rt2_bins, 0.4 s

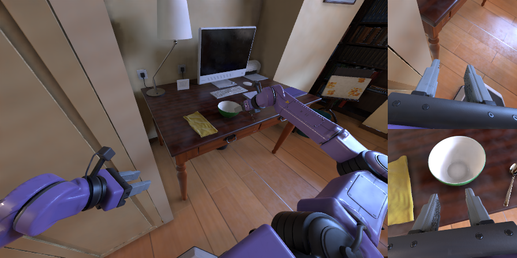R 560 -548 124, 71 -8 -70, -11 -99 1, 45. L 385 20 119, 31 -64 -71, -90 -44 0, 44. Camera 126 -38 504, 68 -34 -65, -45 -89 0

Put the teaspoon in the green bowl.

0 113 83 110 126 120 73 141 128 128 128 128 128 128 136
